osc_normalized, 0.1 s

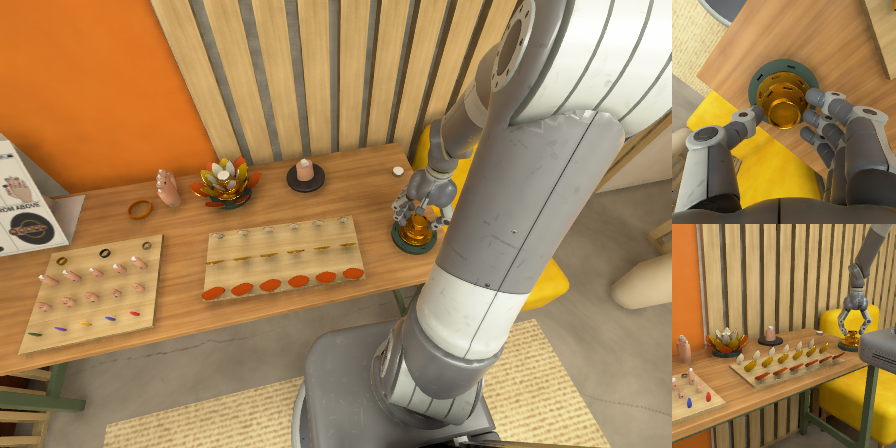R 442 -167 91, 0 0 -100, 68 73 0, 53, tips 0 -39 176, 30 36 178, 0 37 178, -30 36 178. Base. Head -10 56. Camera 10 144 771, 55 -10 -83, -17 -98 0

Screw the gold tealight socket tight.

[0.001, 0.001, 0.002, -0.001, -0.001, 0.324, 0.31, 0.000, 0.000, 0.000, 0.000, 0.000, 0.000, 0.000, 0.000, 0.000, 0.000, 0.000, 0.000, 0.000, 0.000, 0.000, 0.000, 0.000]
